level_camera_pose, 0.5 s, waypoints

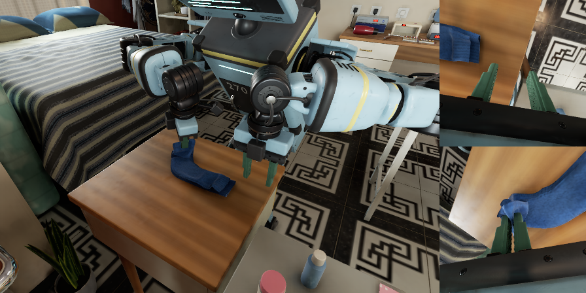R -99 401 581, -9 96 27, 31 29 -91, 6. L 90 381 419, 0 100 0, 87 0 -50, 44. Base. Camera 620, 0 58 81, 100 -1 0
R475600395491596527531529409006 L523595355500600500587500450044 B500500500

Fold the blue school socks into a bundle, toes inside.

R477603391485592536536539415004 L522595355500600500587500450044
